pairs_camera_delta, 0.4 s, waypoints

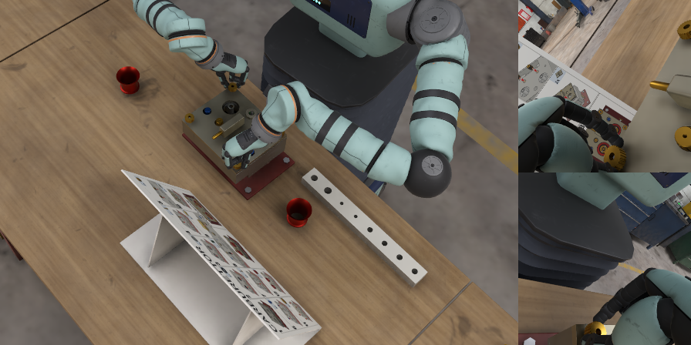R -59 -198 1523, -6 50 86, 100 -1 8, 5, tips 14 27 104, 14 52 106, 5 37 53. L -46 -20 1425, -6 51 86, 91 -33 26, 2, tips 3 -29 105, 23 -49 105, 6 -38 58. Base. Camera 2143, 6 -50 -86

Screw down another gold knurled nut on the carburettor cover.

R: position x=+0 y=+1 z=+0 rotation rx=+0.0 ry=-0.1 rz=+0.0 grip=-5 thumb thumb_x=-2 thumb_y=+10 thumb_z=-3 index index_x=+1 index_y=-8 index_z=-3 middle middle_x=+0 middle_y=+0 middle_z=+0 | L: position x=+0 y=+1 z=+0 rotation rx=+0.1 ry=+0.0 rz=+0.0 grip=+10 thumb thumb_x=+5 thumb_y=+7 thumb_z=+0 index index_x=-5 index_y=-7 index_z=+0 middle middle_x=+0 middle_y=+0 middle_z=-1 | base forward=+0 left=+0 turn_left=+0.0
